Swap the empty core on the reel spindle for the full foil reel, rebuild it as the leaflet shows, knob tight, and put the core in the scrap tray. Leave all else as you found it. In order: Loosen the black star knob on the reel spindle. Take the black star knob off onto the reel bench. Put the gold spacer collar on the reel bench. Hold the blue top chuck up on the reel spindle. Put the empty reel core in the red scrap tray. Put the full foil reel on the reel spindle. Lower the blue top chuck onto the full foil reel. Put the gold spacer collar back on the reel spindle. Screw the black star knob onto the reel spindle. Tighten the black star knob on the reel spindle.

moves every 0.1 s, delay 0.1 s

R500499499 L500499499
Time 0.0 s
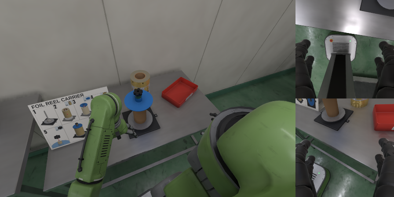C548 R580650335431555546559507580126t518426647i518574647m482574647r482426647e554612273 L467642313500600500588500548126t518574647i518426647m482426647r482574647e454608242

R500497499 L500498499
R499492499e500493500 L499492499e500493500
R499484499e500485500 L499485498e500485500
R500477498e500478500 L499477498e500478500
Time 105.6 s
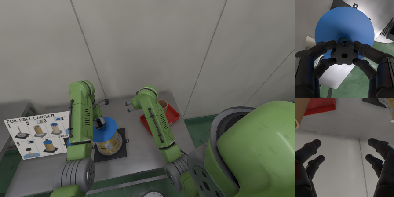C548 R484648371475582551410500456089t519447647i518553647m482553647r482448647e530632277 L432656344500600500560500420028t518522645i518477645m482478645r482522645e443617271

L501498498500519500500
L500498498500534500500
L500498498501547500500
L501499498501555500500
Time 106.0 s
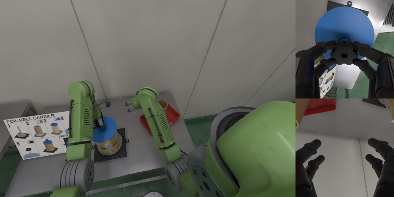C548 R484648370475582551410500456089t519447647i518553647m482553647r482448647e530632277 L432656344500600500528500404027t518521645i518477645m482478645r482521645e443616271

L501499498500556500500
L501499498500557500500
L501499498500557500500
L501498497500556500500
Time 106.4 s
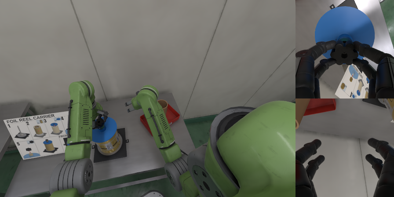C548 R484648370475582551410500456089t519447647i518553647m482553647r482448647e530632277 L432656344500600500451500413027t518521644i518477645m482478645r482521645e443614270

L501498497500556500500
L501499497500557500500
L501498497500556500500
L501498497500556500500
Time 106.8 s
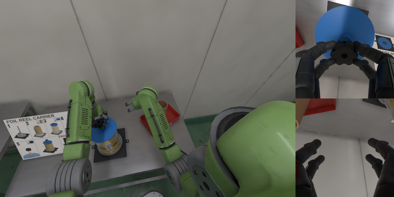C548 R484648370475582551410500456089t519447647i518553647m482553647r482448647e530632277 L432656344500600500406500465027t518521644i518477645m482478645r482521645e443610269

L501499497500556500500
L501499496500556500500
L501498496500557500500
L500499496500557500500
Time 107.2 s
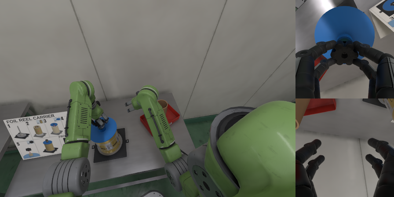C548 R484648370475582551410500456089t519447647i518553647m482553647r482448647e530632277 L432656344500600500409500542027t518521645i518477645m482478645r482521645e443607268

L500499496500556500500
L500498496500556500500
L500499496500556500500
Re499501502 L500499497500556500500e500486499
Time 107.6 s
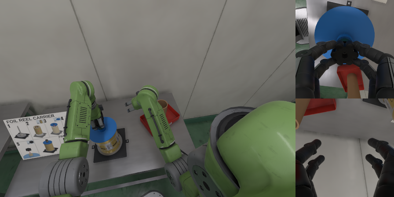C548 R484648370475582551410500456089t519447647i518553647m482553647r482448647e530632277 L432656344500600500476500597027t518521645i518478645m482478645r482522645e443603267

L499498497500556500500e499492500
L499499497500557500500
L499499497500556500500e499499501
Re500497500 L499499497500556500500e499500501
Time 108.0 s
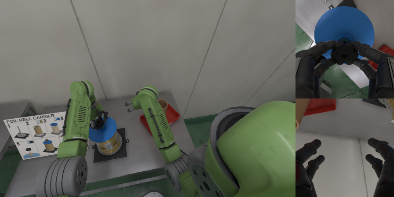C548 R484648370475582551410500456089t519447647i518553647m482553647r482448647e530633277 L432656344500600500553500585027t518521645i518478645m482478645r482521645e443600267

L499499497500556500500t500480492i500530487m500530487r500470486
L499499497500556500500t500493498i500511497m500511497r500489497e500498501
L499499497500553500500t500501500i500500501m500500501r500500501e500501501
L500499498500534500500t500501500i500499500m500499500r500501500
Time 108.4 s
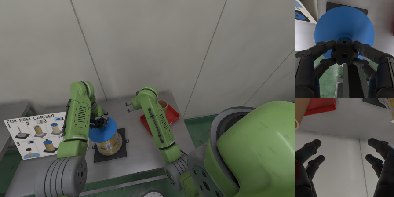C548 R484648370475582551410500456089t519447647i518553647m482553647r482448647e530633277 L432656344500600500595500531028t519522645i518477646m482478645r482522645e443600267

L500499498500514500500t500501500i500499500m500498500r500501500
Lt500502500i500499499m500498499r500501499
Lt500506501i500495500m500494500r500506500
Lt500507501i500494500m500493501r500508500
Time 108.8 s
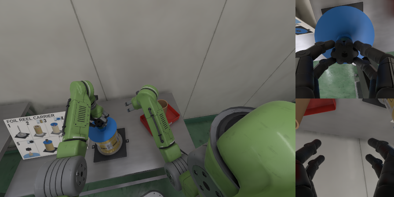C548 R484648371475582551410500456089t519447647i518553647m482553647r482448647e530633278 L432655344500600500600500501035t519525645i518474646m482475645r482525645e443600268

Lm500494501r500506501
L500499499500498500500t500503501
L500499499500490500500t500502501
L500499499500479500500m500499500
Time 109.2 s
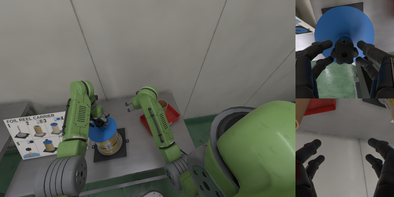C548 R484648371475582551410500456089t519447647i518553647m482553647r482448647e530633278 L432655344500600500600500503046t519531646i518468646m482469646r482532646e443600268

L500500498500464500500
L500500498500451500500
L500500499500444500500i500499501
L500499499500442500500
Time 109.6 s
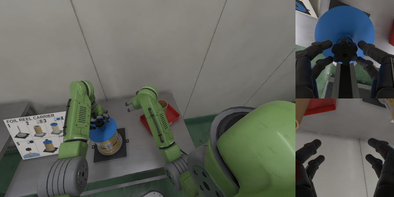C548 R484648371475582551410500456089t519447647i518553647m482553647r482448647e530633278 L432655344500600500583500556047t519532647i518468646m482468646r482532646e443602268

L500499499500443500500
L500499498500443500500
L500500499500442500500
L500500499500442500500
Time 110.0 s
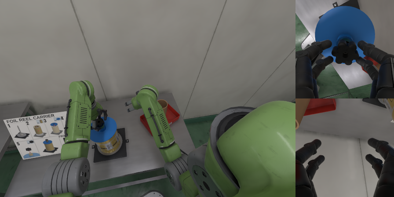C548 R484648371475582551410500456089t519447647i518553647m482553647r482448647e530633278 L432655344500600500527500596049t519532647i518467647m482468646r482532646e443607269

L500499499500443500500
L500499498500443500500
L500499498500443500500
L500499499500442500500
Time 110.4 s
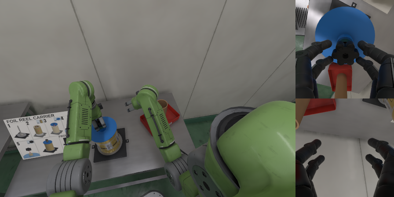C548 R484648371475582551410500456089t519447647i518553647m482553647r482448647e530633278 L432655344500600500439500579048t519532647i518467647m482468646r482532646e443611269

L500499499500442500500
L500500499499443500500
L500500499500443500500
L500499499500443500500
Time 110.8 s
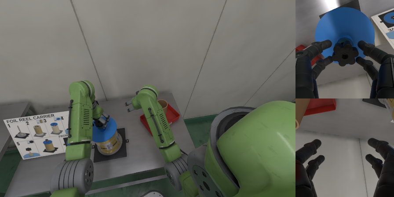C548 R484648371475582551410500456089t519447647i518553647m482553647r482448647e530633278 L432655344500600500400500510048t519532647i518467647m482468646r482532646e443614270

L500499498500443500500e499504502
L500499498500443500500e499500501
L500500498500442500500
Re499501501 L500500499500442500500e499499501
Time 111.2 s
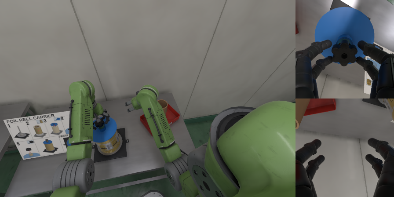C548 R484648371475582551410500456089t519447647i518553647m482553647r482448647e530633278 L432656344500600500425500434048t519532647i518467647m482468646r482532646e443616271

L500499499501442500500e499498501
L500499499501443500500
Re499501501 L500499498501443500500e499501501
L500499498500445500500t500497500i500503500m500502501r500498501
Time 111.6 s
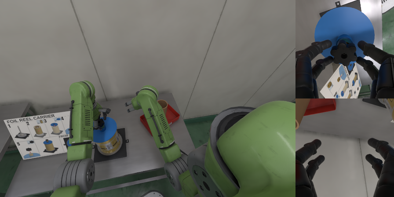C548 R484648371475582551410500456089t519447647i518553647m482553647r482448647e530633278 L432656344500600500487500401048t519532647i518467647m482468646r482532646e443617271

L500499498500455499500t500491500i500509500m500508501r500492501
L500499499500468500500t500498500i500502500m500501500r500498500
L500499499500482500500t500490497i500514496m500514496r500486496
L500499498500491500500t500479493i500530489m500529489r500471489
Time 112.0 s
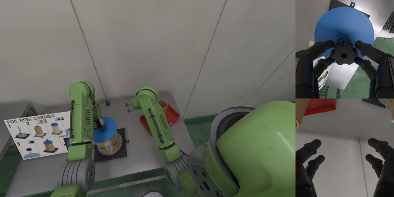C548 R484649371475582551410500456089t519447647i518553647m482553647r482448647e530634278 L432656344500600500552500415038t519527647i518472647m482472647r482527647e442619272

L500499498501498500500t500470487i500542479m500541480r500459480
L500499498501502500500t500472487i500542478m500541479r500461479
L500498498500509500500t500473487i500540479m500538480r500462480
L500498498500518500500t499475489i500538481m500536482r500464482
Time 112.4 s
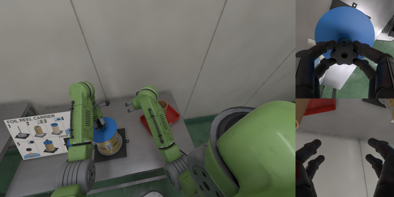C548 R484649371475582551410500456089t519447647i518553647m482553647r482448647e530634278 L432657344500600500554500416027t519521645i518477645m482478645r482521645e443619271

L501499498500534500500t499476489i500537482m500535483r500465483
L501499498500547500500t499477490i500536483m500534484r500466484
L501498498500554500500i500535483m500533484r500467484
L501499498500556500500i500535484
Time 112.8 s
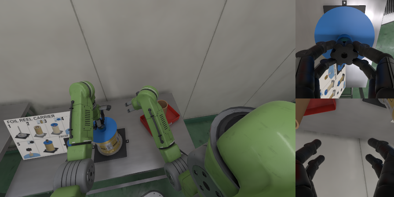C548 R484649370475582551410500456089t519447647i518553647m482553647r482448647e530634278 L432657344500600500505500400028t518521645i518477646m482478645r482521645e443618271

L501499498500557500500t500478491m500533485r500468485
L501499498500556500500
L501499498500556500500
L501499498500556500500
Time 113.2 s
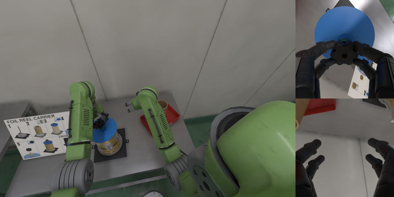C548 R484649370475582551410500456089t519447647i518553647m482553647r482448647e530634278 L432657344500600500440500420028t518521645i518477646m482478645r482522645e443615270

L501499497500556500500i500534484m500532485
L501499497500556500500t500479491
L501499497500556500500i500533485r500469486
L501499497500556500500m500531486
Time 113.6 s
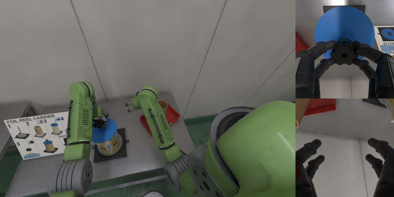C548 R484649370475582551410500456089t519447647i518553647m482553647r482448647e530634277 L432657344500600500400500497028t519521645i518477646m482478645r482522645e443612269

L501499497500555500500
L501499497500556500500
L500499497500556500500
L500499497500556500500
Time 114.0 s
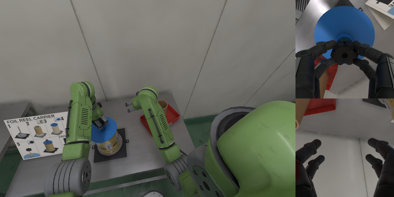C548 R484649370475582551410500456089t519447647i518553647m482553647r482448647e530634277 L432657344500600500421500561028t519521645i518477646m482478645r482522645e443609268

L500499497500556500500
L500499497500556500500
L500499497500556500500
L500499497500556500500
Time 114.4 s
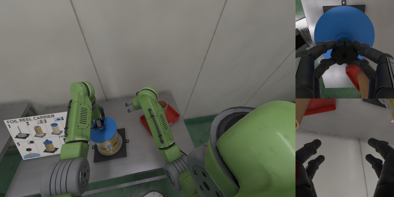C548 R484649370475582551410500456089t519447647i518553647m482553647r482448647e530634278 L432657344500600500498500600028t519521645i518477646m482478645r482522645e443605268

L499499497500555500500
L499499497500555500500
L499499497500556500500
L499499497500556500500t500484494i500525490m500523491r500476490e500497501
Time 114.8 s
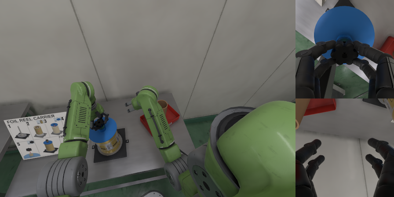C548 R484649370475582551410500456089t519447647i518553647m482553647r482448647e530634278 L432657344500600500561500579028t519521645i518477646m482478645r482522645e443602267

L499499498500556500500t500494499i500509498m500508498r500491498e500502501
L499499498500552500500t500501500i500499500m500499500r500501500
L500499498500534500500t500501500i500499500m500499500r500501500
Lt500501500i500499500m500499500r500501500
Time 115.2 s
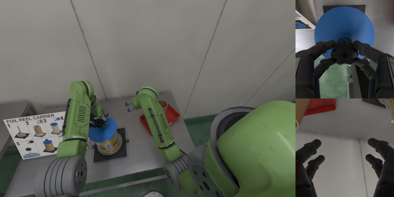C548 R484648371475582551410500456089t519447647i518553647m482553647r482448647e530634278 L432656344500600500600500506032t519523646i518475646m482477646r482524646e443600268

Lt500502500i500499500m500498500r500501500
Lt500506500i500496500m500494500r500505500
Lt500508500i500493500m500493500r500508500
Li500494500m500494501r500506501
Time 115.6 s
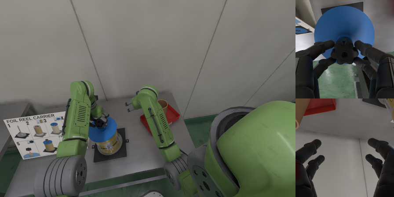C548 R484648371475582551410500456089t519447647i518553647m482553647r482448647e530634278 L432656344500600500600500501039t519527646i518472646m482473646r482528646e443599268

Lt499504501i500497500m500496501
L500499499500499500500
L500499498500491500500
L500499498501479500500
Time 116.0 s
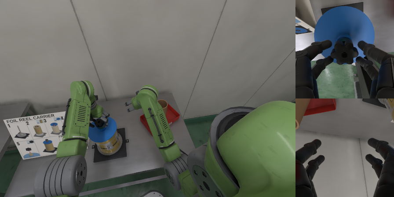C548 R484648371475582551410500456089t519447647i518553647m482553647r482448647e530634278 L432656344500600500600500502048t518532647i518467646m482468647r482532647e443599268

L500500498501463500500
L499500499500450500500
L499499499500444500500
L500498499500442500500
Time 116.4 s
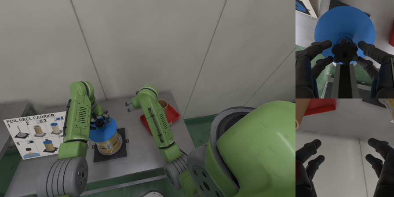C548 R484648371475582551410500456089t519447647i518553647m482553647r482448647e530634278 L432656344500600500583500556049t518532647i518467646m482468647r482532647e443602268

L500500498500442500500
L500500499500442500500
L500500499500443500500
Re501494498 L500499499500442500500
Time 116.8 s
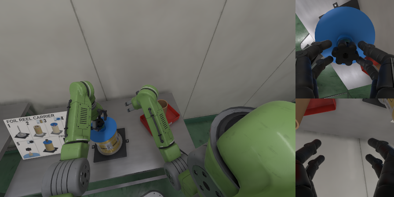C548 R484648371475582551410500456089t519447647i518553647m482553647r482448647e530634278 L432656344500600500525500597049t518532647i518467646m482468647r482532647e443606268

L500499498500442500500
L500499498500442500500
L501500498500442500500
L500499499500442500500
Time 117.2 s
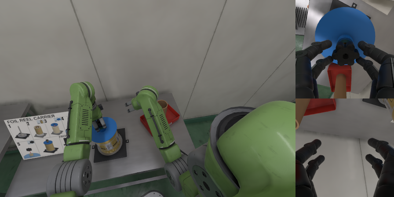C548 R484649371475582551410500456089t519447647i518553647m482553647r482448647e530633278 L432657344500600500446500584049t518532647i518467646m482468647r482532647e443611269

L500499499500442499500
L500499499500442499500
L500499499500443500500
L500499499500443500500
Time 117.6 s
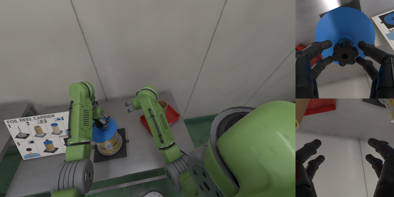C548 R484649371475582551410500456089t519447647i518553647m482553647r482448647e530633278 L432657344500600500402500518049t518532647i518467646m482468647r482532647e443615270

L500499499500442500500
L500500498500442500500
L500499499500442500500
L500499499500442500500
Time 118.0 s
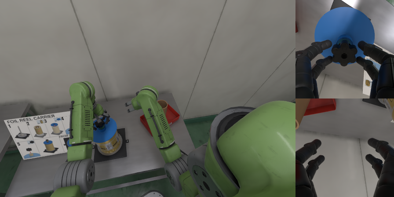C548 R484649371475582551410500456089t519447647i518553647m482553647r482448647e530633278 L432657344500600500427500432049t518532647i518467646m482468647r482532647e443618271

L500499499500442500500
L500500498500443500500
L500499498500443500500
L500499498501445500500t500497500i500502500m500503500r500497500
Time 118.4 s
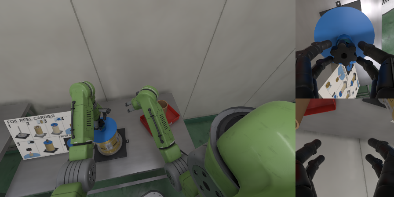C548 R484649371475582551410500456089t519447647i518553647m482553647r482448647e530633277 L432657344500600500500500400049t518532647i518467646m482468647r482532647e442621272

L500499498501455500500t500491500i500508500m500508500r500491500
L500499499500469500500t500497500i500502500m500502500r500498500
L500499499500482499500t500490497i500514497m500514496r500486496
L500499498500491500500t500497500i500502500m500502500r500497500
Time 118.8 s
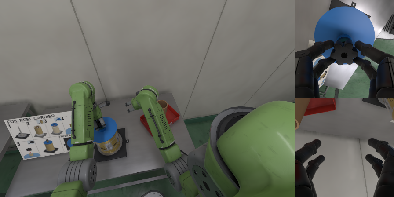C548 R484649371475582551410500456089t519447647i518553647m482553647r482448647e530633278 L432657344500600500551500414038t518526647i518472646m482473647r482527647e442622273

Lt500496501i500503501m500504501r500496501
L500499498500502500500t500492497i500513496m500514496r500486496
L500499498500509500500t500480491i500531487m500531486r500470486
L500499498500518500500t500476488i500537482m500537481r500464481
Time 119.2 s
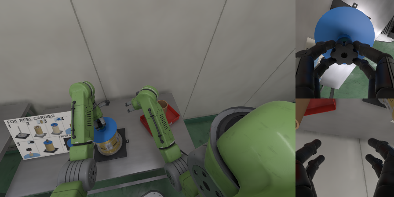C548 R484649371475582551410500456089t519447647i518553647m482553647r482448647e530633277 L432657344500600500556500417029t518522646i518476646m482477646r482522646e442622273

L500499498500534500500t500479491i500533485m500533484r500468484
L500499498500548500500t500481491m500531485r500469485
R500499498 L500498498500554500500t500481492i500532486m500531486
L500498498500556500500r500470486
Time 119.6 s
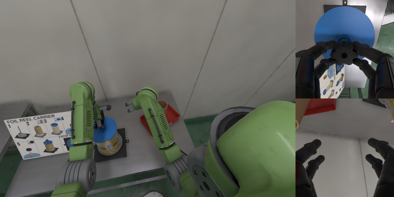C548 R484649371475582551410500456089t519447647i518553647m482553647r482448647e530633277 L432657344500600500507500400028t518520645i518476646m482478646r482521646e443621272

L501499498500556500500
L501499498500556500500
L501499498500556500500
L501499498500556500500
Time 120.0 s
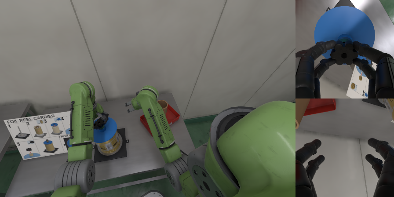C548 R484649370475582551410500456089t519447647i518553647m482553647r482448647e530633277 L432657344500600500434500425028t518520645i518476646m482478646r482522646e443619271

L501499498500556500500
L501499497500556500500
L501499497500556500500
L501499497500556500500
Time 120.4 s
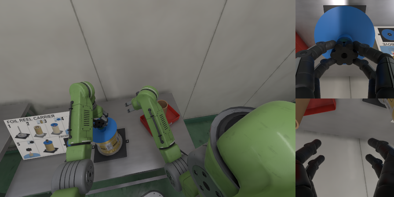C548 R484649370475582551410500456089t519447647i518553647m482553647r482448647e530633277 L432657344500600501400500494028t518521645i518476646m482478646r482522646e443616270

L501499497500556500500t500482492i500531486m500530486
L501499497500556501500
L501499497500556501500
L500498497500556500500
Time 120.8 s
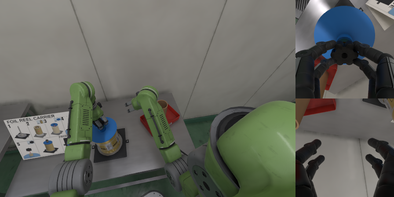C548 R484649370475582551410500456089t519447647i518553647m482553647r482448647e530633277 L432657344500600500426500568028t518521645i518477645m482478645r482522646e443613269

L500498497500556500500t500480492i500531486m500531486r500468485
L500498497500556500500
L500498497500555500500t500479491i500532485m500531485r500467484
L500498497500555500500
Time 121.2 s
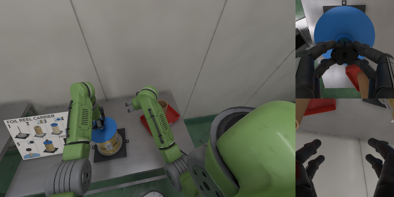C548 R484649370475582551410500456089t519447647i518553647m482553647r482448647e530633277 L432657344500600500497500600028t518521645i518477645m482479645r482522646e443609268

L499498497500556500500
L499499497500556500500
L499499497500556500500
L499498497500556500500t500485494i500524490m500524490r500475489
